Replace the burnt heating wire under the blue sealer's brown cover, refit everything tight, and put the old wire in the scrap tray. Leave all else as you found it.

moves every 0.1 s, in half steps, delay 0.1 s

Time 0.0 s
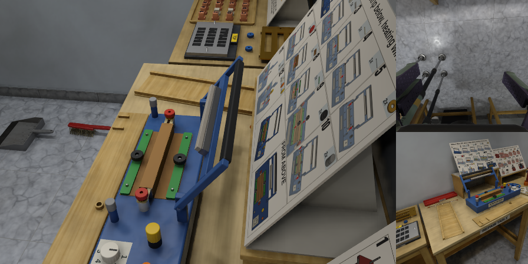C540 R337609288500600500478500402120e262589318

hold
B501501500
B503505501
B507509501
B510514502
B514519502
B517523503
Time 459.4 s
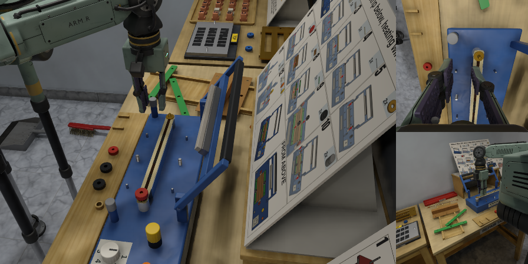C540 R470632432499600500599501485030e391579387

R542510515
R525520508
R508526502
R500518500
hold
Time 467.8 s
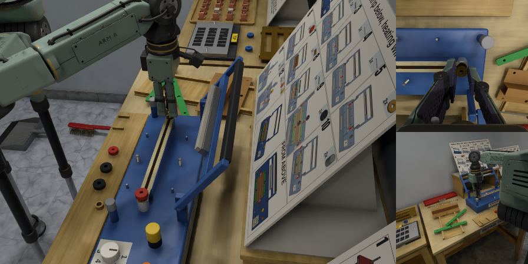C540 R477637434500600500515500599017e404593384

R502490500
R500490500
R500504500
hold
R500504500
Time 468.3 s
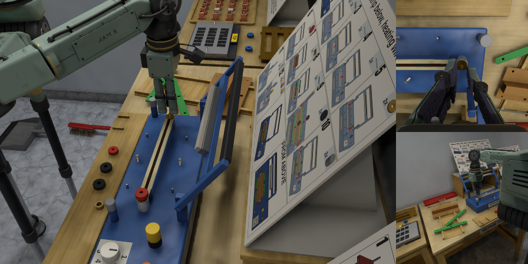C540 R478636434500600500515500599016e404593384

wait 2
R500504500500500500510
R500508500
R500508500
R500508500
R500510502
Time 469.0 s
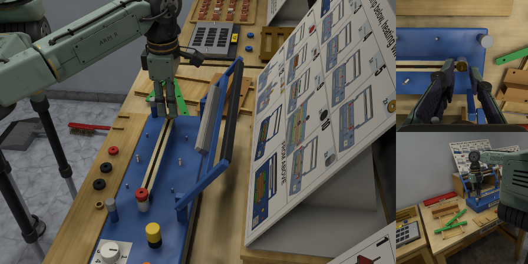C540 R478637434500600500515500599026e404594384

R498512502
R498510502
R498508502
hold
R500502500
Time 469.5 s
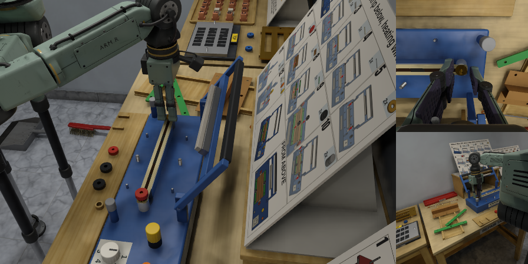C540 R477640434500600500515500599026e404595384

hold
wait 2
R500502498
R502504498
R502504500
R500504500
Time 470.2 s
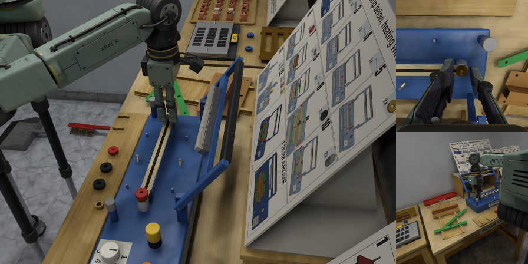C540 R477640434500600500515500599026e404596384

hold
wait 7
R502500500
hold
R502502498
R500502498
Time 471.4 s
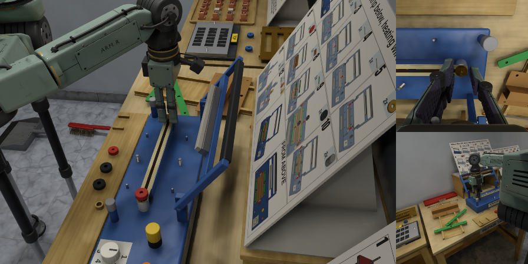C540 R478641434500600500515500599026e404596384

R500504500
R498504500
hold
hold
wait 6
R500502500500500500488
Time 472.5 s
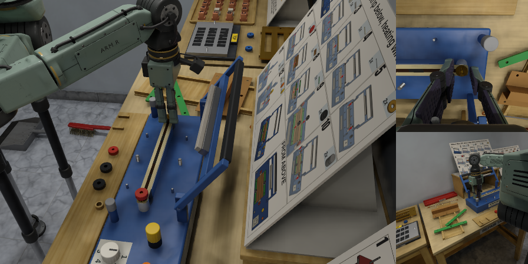C540 R478641434500600500515500599025e404596384

hold
hold
hold
hold
hold
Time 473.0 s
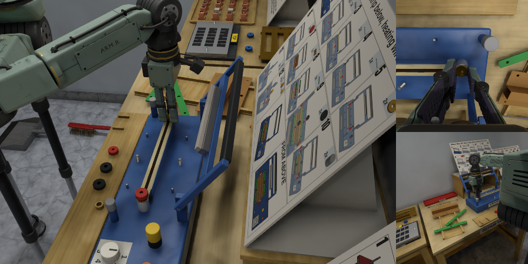C540 R478641434500600500515500599018e404596384

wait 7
R500500500
R500498500
R500496500e498492502
hold
R500496500
hold
hold
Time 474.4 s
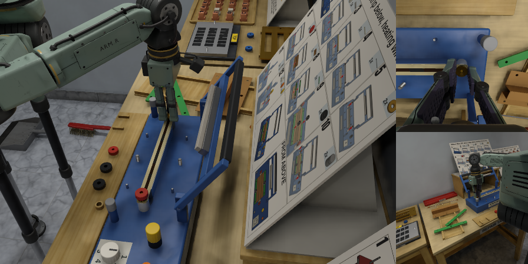C540 R478640434500600500515500599017e404595384

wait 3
R500498500
R500496500
R500496500
R500496500
R500494500
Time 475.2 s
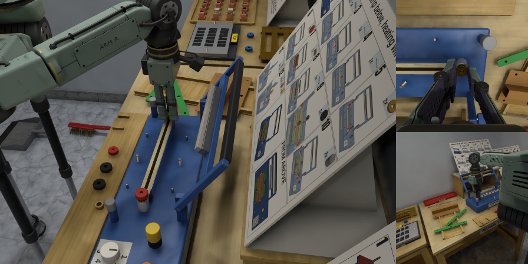C540 R478639434500600500515500599017e404595384

R500494498
R500494498
R500494500
R498492500
R500492500
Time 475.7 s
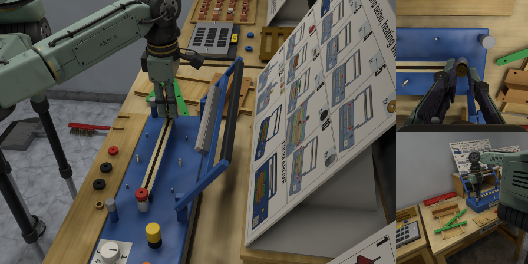C540 R478638434500600500515500599017e404594384

hold
R502498500
hold
hold
hold
R498494500e496484501
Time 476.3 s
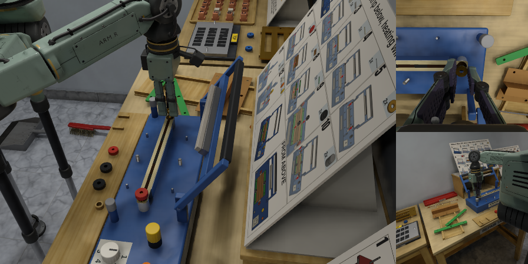C540 R478637434500600500515500599017e404594384

R498488500e493470505
R497482503e490466506
R495482505e492470507
R492484508
R487492513
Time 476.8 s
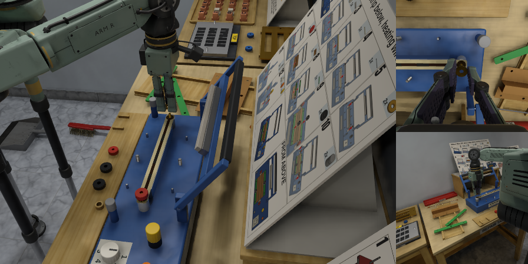C540 R477633434500600500515500599017e402587385

R482500517
R480502518
R482502518
R482500518e493492503
R484498519
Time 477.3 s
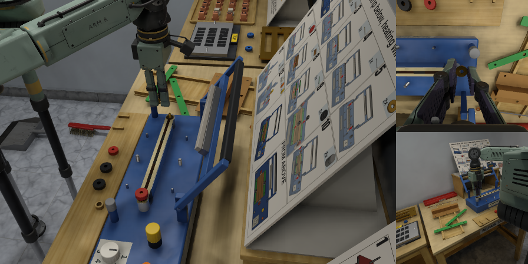C540 R472633439501600500515500599017e401586385

R484498517
R484500515
R487500513
R489498514
R490498510
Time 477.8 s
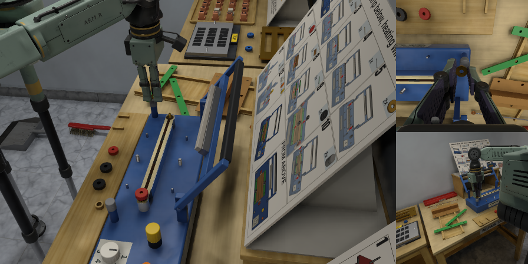C540 R468632443500600500515500599017e400585386

R495500505
R498500502
hold
hold
R500502500
hold
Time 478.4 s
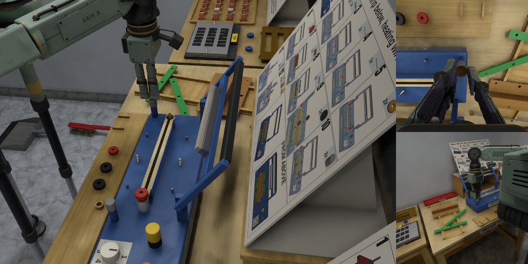C540 R467632445500600500515500599017e399585386

R498502500
R498502500
hold
R500502500
hold
R502504498
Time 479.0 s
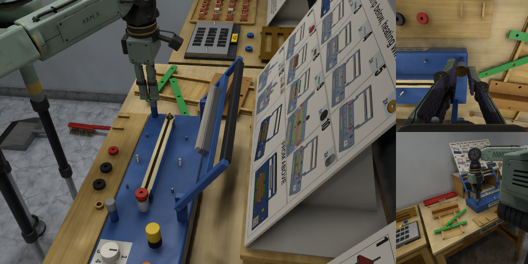C540 R466633445500600500515500599017e399585386

R502504498
R500504500
R500504502
R502504502
R502504500e500494502
